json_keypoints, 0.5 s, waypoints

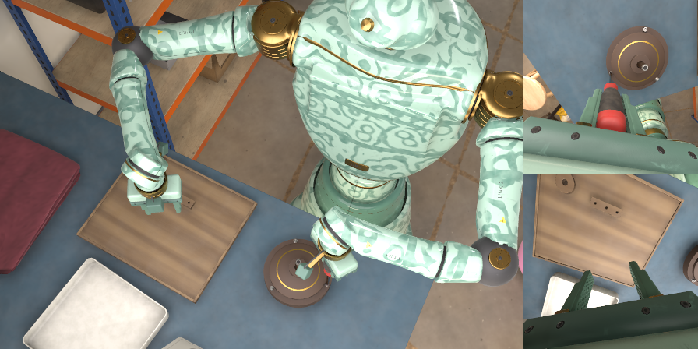R 433 -369 189, 0 0 -100, -45 89 0, 58. L 412 32 189, 0 0 -100, -63 -78 0, 29. Base. Camera 855 114 1545, -39 -20 -90, -40 92 -4
{"right": {"points": [432.5, -369.1, 309.2, 450.4, -403.3, 189.2, 415.1, -334.2, 189.3]}, "left": {"points": [412.4, 32.0, 308.9, 396.9, 13.3, 188.8, 427.5, 51.4, 188.9]}, "base": [0.0, 0.0, 0.000]}

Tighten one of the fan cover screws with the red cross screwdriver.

{"right": {"points": [432.6, -368.9, 309.1, 450.4, -403.2, 189.0, 415.1, -334.0, 189.2]}, "left": {"points": [412.4, 33.8, 315.6, 395.2, 25.2, 195.6, 429.9, 42.4, 195.6]}, "base": [0.2, 0.1, 0.000]}
